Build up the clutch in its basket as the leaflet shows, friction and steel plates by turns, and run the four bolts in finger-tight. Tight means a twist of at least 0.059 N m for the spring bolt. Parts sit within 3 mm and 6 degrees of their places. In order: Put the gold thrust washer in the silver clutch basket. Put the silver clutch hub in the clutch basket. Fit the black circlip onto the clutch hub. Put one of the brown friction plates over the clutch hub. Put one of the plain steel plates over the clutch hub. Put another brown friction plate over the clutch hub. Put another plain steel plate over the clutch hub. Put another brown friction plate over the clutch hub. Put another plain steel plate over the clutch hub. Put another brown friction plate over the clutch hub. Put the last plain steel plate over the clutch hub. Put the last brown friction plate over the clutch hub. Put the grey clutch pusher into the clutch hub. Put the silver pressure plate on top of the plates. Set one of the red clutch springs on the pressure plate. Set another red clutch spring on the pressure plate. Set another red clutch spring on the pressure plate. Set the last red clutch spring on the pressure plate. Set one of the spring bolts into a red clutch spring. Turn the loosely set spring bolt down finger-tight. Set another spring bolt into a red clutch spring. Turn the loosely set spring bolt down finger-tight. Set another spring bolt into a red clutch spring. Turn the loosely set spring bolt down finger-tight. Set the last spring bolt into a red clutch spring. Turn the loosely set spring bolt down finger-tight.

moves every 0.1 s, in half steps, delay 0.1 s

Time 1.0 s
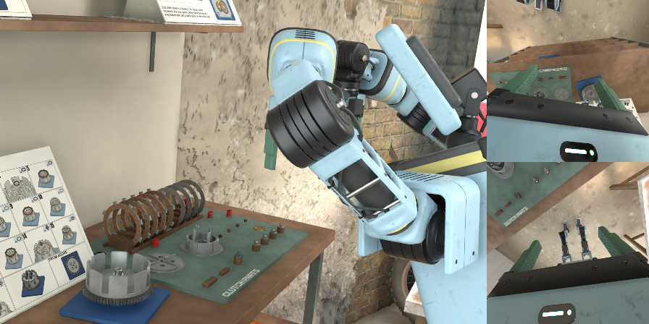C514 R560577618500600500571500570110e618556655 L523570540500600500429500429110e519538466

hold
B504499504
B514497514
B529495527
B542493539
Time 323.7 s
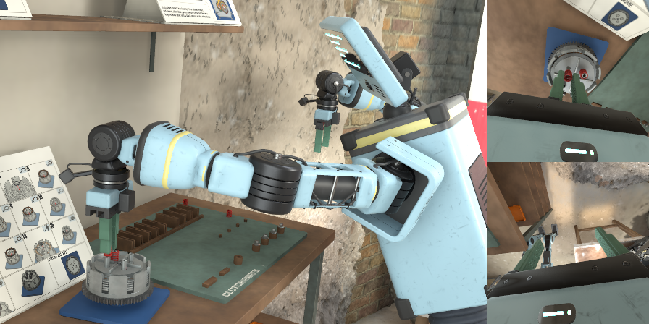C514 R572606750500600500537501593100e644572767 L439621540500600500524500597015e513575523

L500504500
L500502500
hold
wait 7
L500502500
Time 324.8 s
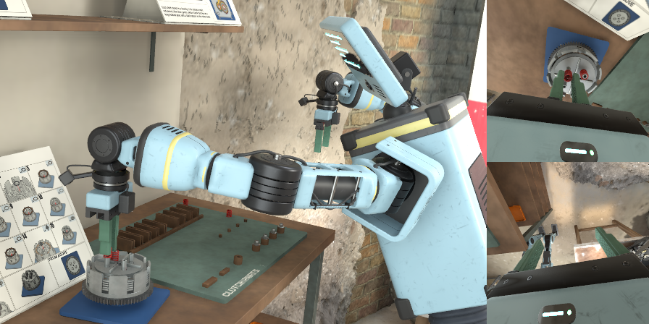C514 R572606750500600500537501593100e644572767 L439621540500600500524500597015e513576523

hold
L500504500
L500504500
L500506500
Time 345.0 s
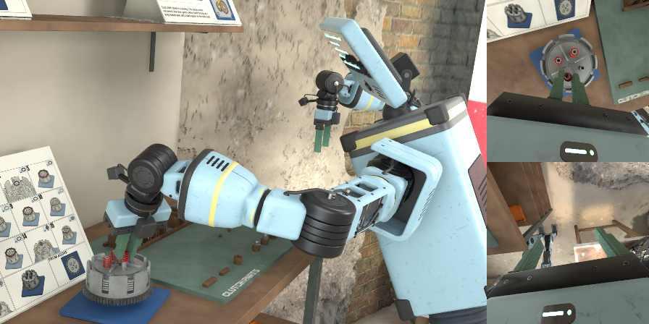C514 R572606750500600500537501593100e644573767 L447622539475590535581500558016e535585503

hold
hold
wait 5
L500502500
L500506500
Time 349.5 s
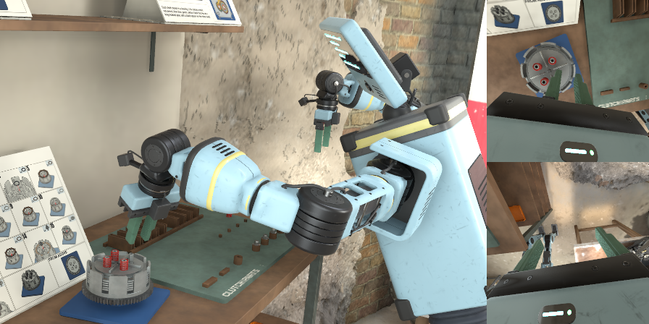C514 R572606750500600500537500593100e644573767 L452618553476593528573499568027e533585504

L534496595494474490500
L534496595494474490500
Re500500498 L534498597492474490500e453480541
L532498597492474490500
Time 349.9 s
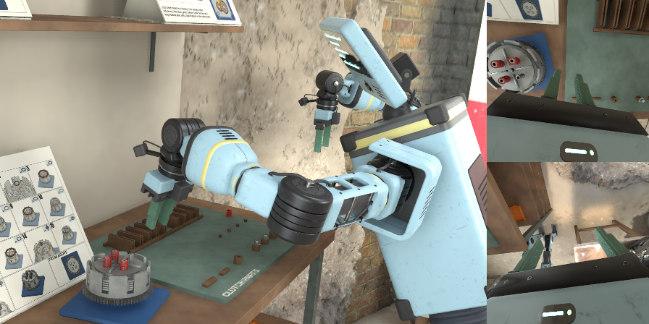C514 R572606750500600500537500593100e644573767 L459617574478596518559498581028e525583509

L532494595494474492505
L534498597494476490500
L536500597494476490497
L536504597496478492500
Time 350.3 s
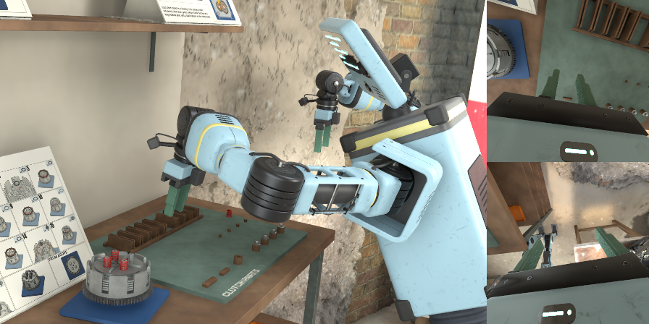C514 R572606750500600500537500593100e644573767 L467616595482598509542499591031e514578521

L536508599496478492500e456478577
L536512597498480492500
L536512597500482494500
L536514597500482494500
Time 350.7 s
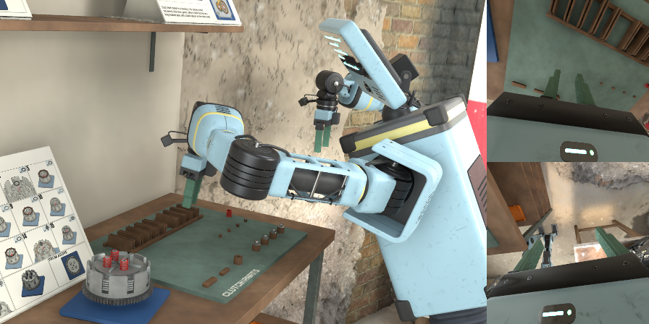C514 R572606750500600500537500593100e644573767 L474618616486599504527500596030e504574538

L534514597500482494500
L534514597500482494500e478490590
L536514597500482494500
L536514595500482494500
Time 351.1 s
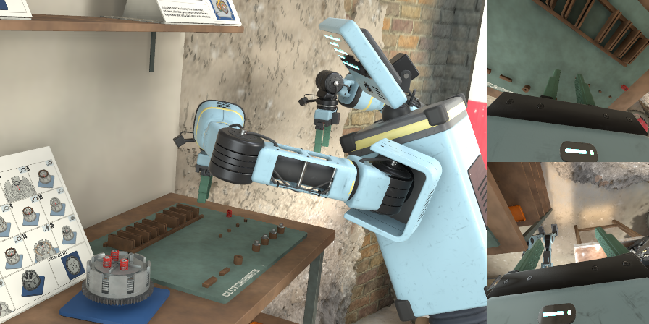C514 R572606750500600500537500593100e644573767 L482621637490599502514499599030e498572557

L536516595500482494500
L536514599500482494500
L536516599500484494500
L536516599500484494500
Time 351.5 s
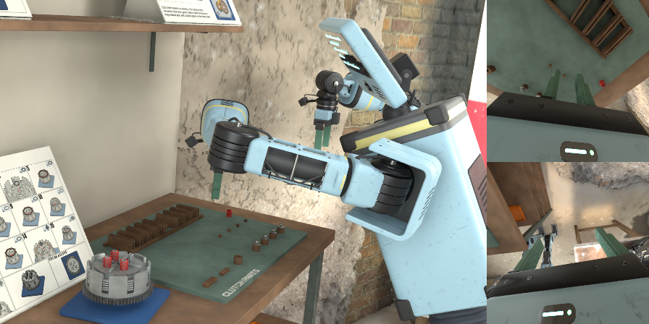C514 R572606750500600500537500593100e644573767 L489624656494600501502500600030e496572578

L536516597500482494500e520500596
L532518589500484496500
L526522577500488498500
L519530552500492498500
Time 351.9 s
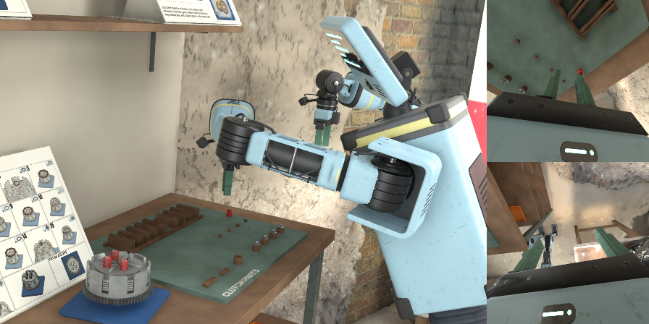C514 R572606750500600500537501593100e644572767 L497628678499600499488500599030e500573599

L511530534
L508532522502498500500
L508530516
L504524510
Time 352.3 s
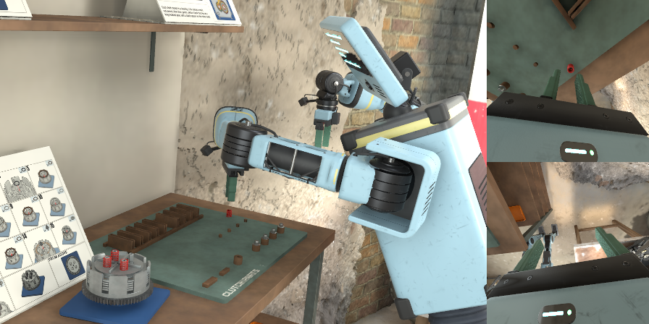C514 R572606750500600500537500593100e644572767 L500635686500600500485500599030e503577609

L502514508
L500506504
hold
hold
hold
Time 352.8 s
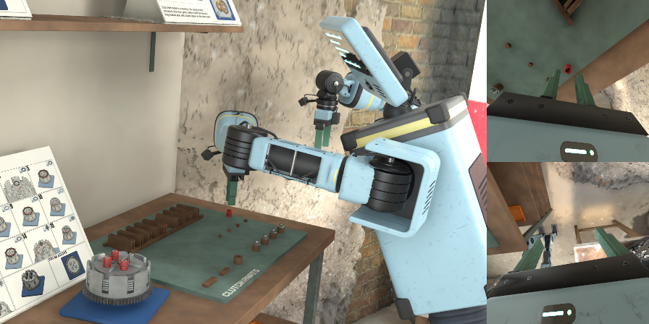C514 R572606750500600500537501593100e644572767 L500638687499600500485500599030e504579610

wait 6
L500504500500500500497
L500510500500500500505
L500518500
L502520500
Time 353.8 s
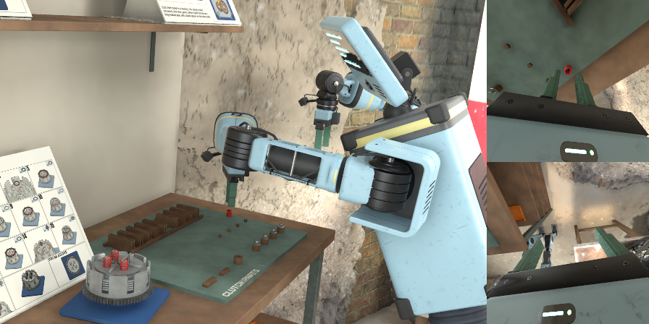C514 R572606750500600500537501593100e644572767 L500639687499600500485500599030e504580610

L502520502
L500518502
L498516500
L498516500
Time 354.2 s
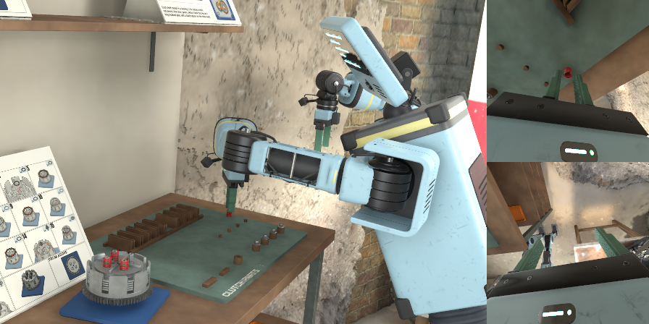C514 R572606750500600500537501593100e644572767 L500643687500600500485500599025e504582611

L500512500
L502508500
hold
hold
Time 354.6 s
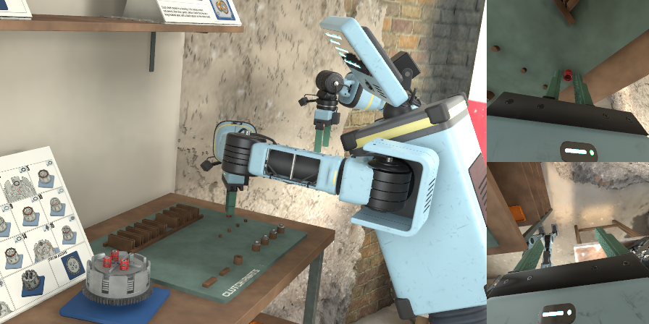C514 R572606750500600500537501593100e644572767 L500646687499600500485500599025e504583611

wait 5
L500500500500500500475
hold
hold
hold
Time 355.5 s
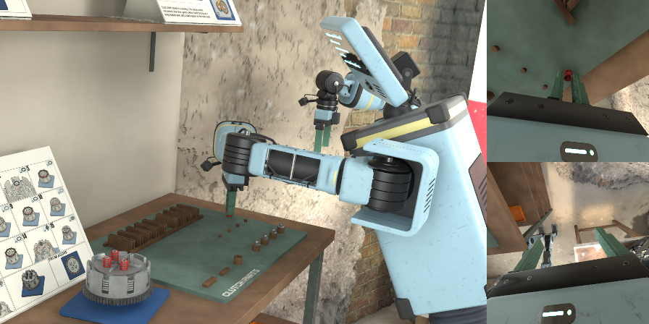C514 R572606750500600500537501593100e644572767 L500646687499600500485500599015e503583611

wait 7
L500498500
L498494500
L498486500
L500478500
L502468500
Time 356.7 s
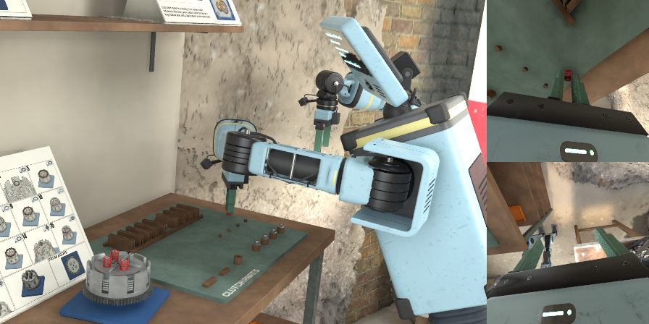C514 R572606750500600500537501593100e644572767 L500644687499600500485500599015e503583610

L500462498
L496454488
L493452474500498500500
L485450452500494500500
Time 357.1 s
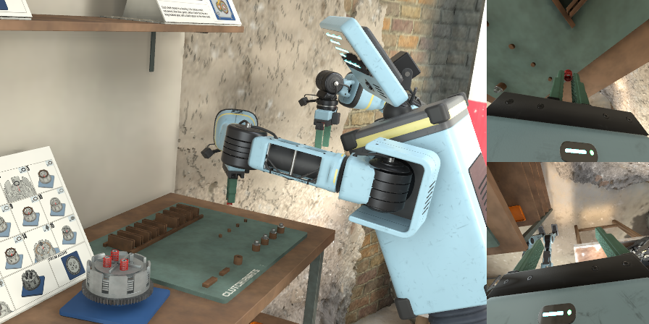C514 R572606750500600499537501593100e644572767 L500635685499600500485500599015e503578609

L477450432500492498500
L474452421500492498500
L474456415498492500500
L472462413498492500500
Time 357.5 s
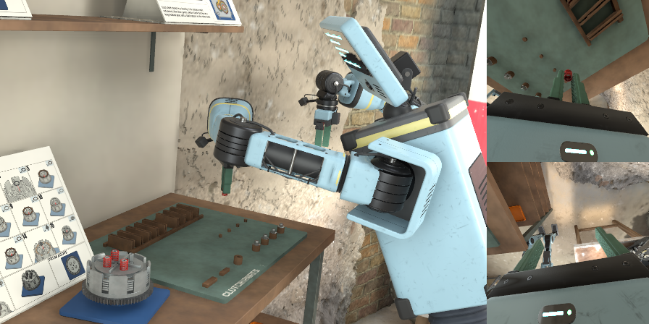C514 R572606750500600499537501593100e644572767 L495624671500600500479500598015e499573596

L470472409500492500500
L466482405500492498500
L464488401498490498500
L464492401498490500500e502498412
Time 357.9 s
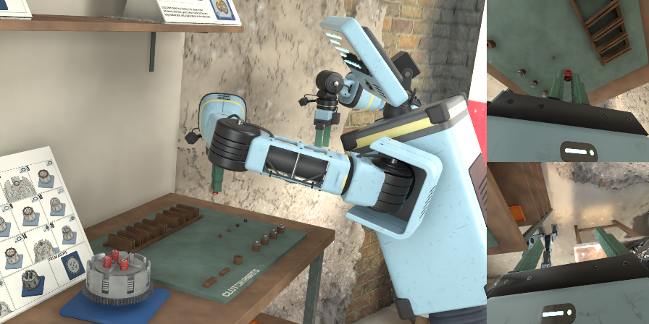C514 R572606750500600499537501593100e644572767 L488619651500600500473500596015e496571576

L464494401500490500500
L464494401500490500500
L464492401500492500500
L466494401498492500500
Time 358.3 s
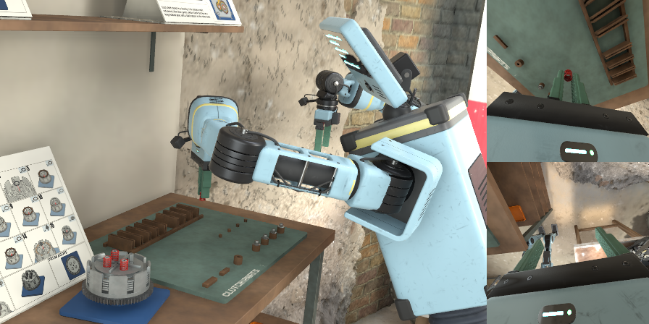C514 R572606750500600499537501593100e644572767 L480617629500600501466499594015e498571557

L466494401498490500500e526502425
L464494403498490500500
L464492401500490500500
L464492401500490500500
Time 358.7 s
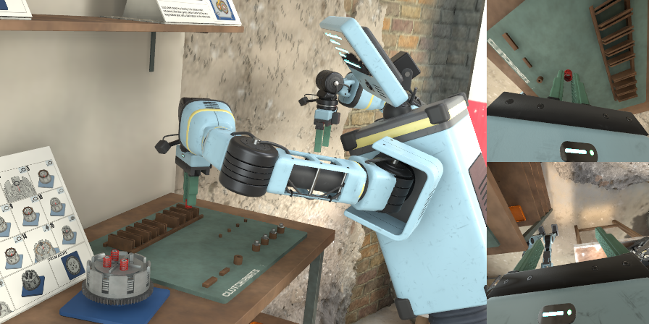C514 R572606750500600499537501593100e644572767 L473616608500600500460500591015e503573540

L464492401500492500500
L464494401498492500500
L466494403498492500500
L466496405500492500500
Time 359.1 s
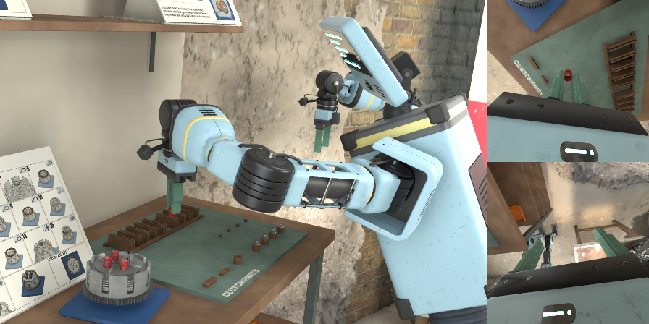C514 R572606750500600499537501593100e644572767 L466614589500600500454500589015e510575527

L468498411500494500500
L468500415498496500500
L470502421498496502500
L472504425
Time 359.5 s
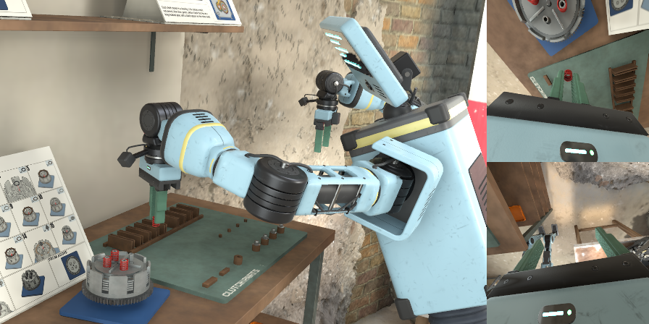C514 R572606750500600500537501593100e644572767 L458614567500600500450500587015e515578520

L472504427500498500500
L473506437
L477510448
L483514464
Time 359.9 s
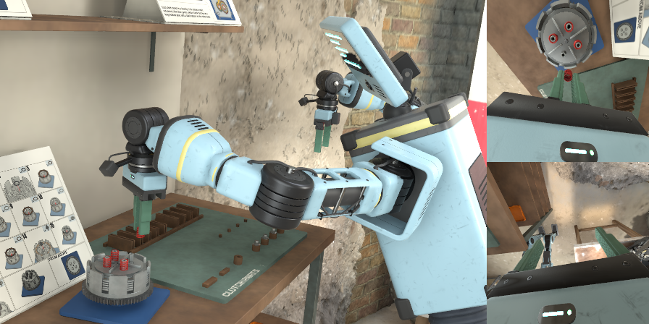C514 R572606750500600500537501593100e644572767 L452615552500600500449500586015e518579517

Re500500498 L489516474e506498494
L492516486
L496514492
L498510498
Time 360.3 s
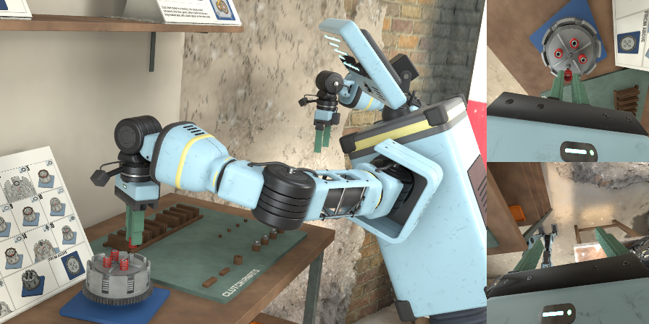C514 R572606750500600500537501593100e644572767 L450618547500600500449500586015e518579516

L498508500
L500504500
hold
hold
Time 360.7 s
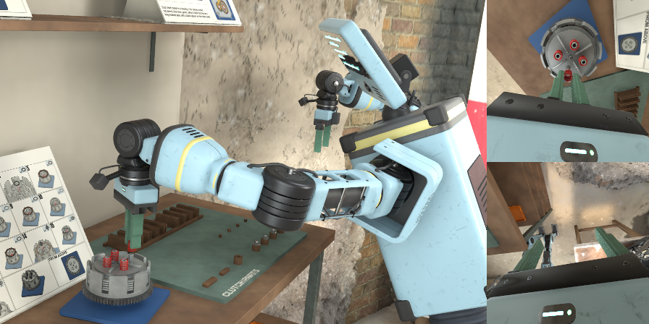C514 R572606750500600500537501593100e644572767 L450620547500600500449500586015e518580516

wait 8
L498502500
hold
L498504500
L500506500
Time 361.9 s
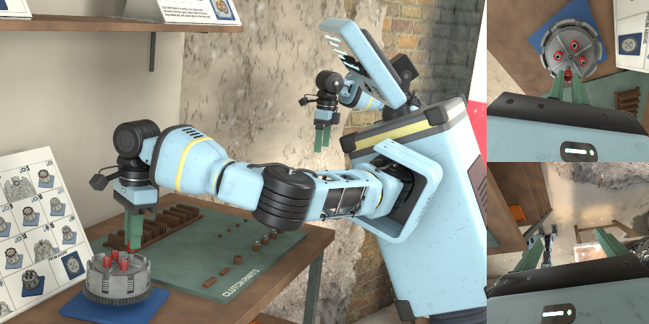C514 R572606750500600500537501593100e644572767 L450620547500600500449500586015e518580516

L500506500
L500504500
L500504500
hold
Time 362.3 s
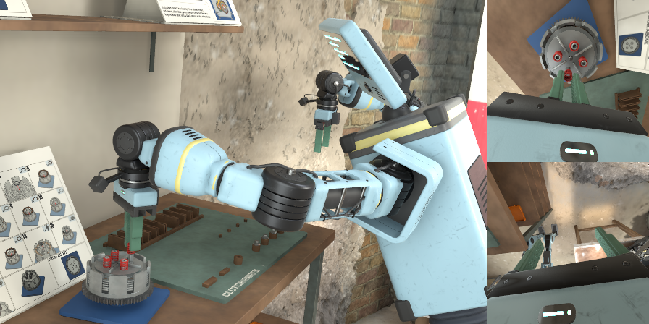C514 R572606750500600500537501593100e644572767 L449621547500600500449500586015e518580516

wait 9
L502502500
L502504500
L500506500
L500506500
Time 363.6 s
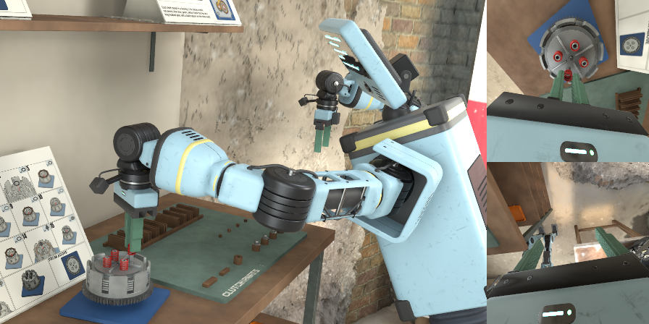C514 R572606750500600500537501593100e644572767 L450622547500600500449500586015e519580516

L500504500
L500504500
hold
hold
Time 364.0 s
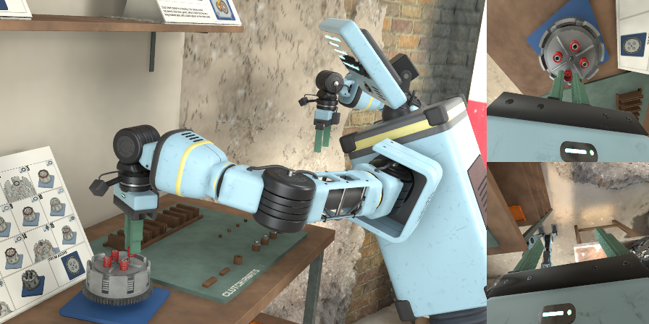C514 R572606750500600500537501593100e644572767 L450623547500600500449500586015e519580515

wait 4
L500502500
L500504500
L500508500
L500510500
